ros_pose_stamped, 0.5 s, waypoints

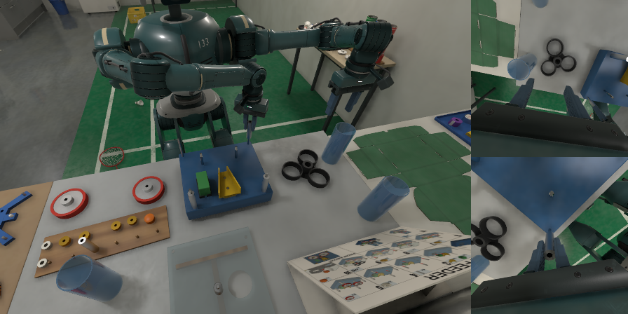R 266 179 160, 0 0 -100, -62 -79 0, 18. L 417 412 293, 0 0 -100, -7 -100 0, 60. Base. Camera 826 -76 693, -62 22 -76, 32 95 1
right_pose: {position: {x: 0.2662, y: 0.1785, z: 0.1600}, orientation: {x: 0.945, y: -0.328, z: -0.001, w: 0.000}}
right_gripper: {position: 0.0180}
left_pose: {position: {x: 0.4166, y: 0.4116, z: 0.2925}, orientation: {x: 0.999, y: -0.036, z: 0.000, w: 0.001}}
left_gripper: {position: 0.0597}
base: {forward: 0.0000, left: 0.0000, turn_left: 0.000}

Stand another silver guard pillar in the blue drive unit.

right_pose: {position: {x: 0.2656, y: 0.1797, z: 0.1276}, orientation: {x: 0.945, y: -0.327, z: -0.002, w: -0.003}}
right_gripper: {position: 0.0000}
left_pose: {position: {x: 0.4167, y: 0.4116, z: 0.2921}, orientation: {x: 0.999, y: -0.036, z: 0.000, w: 0.001}}
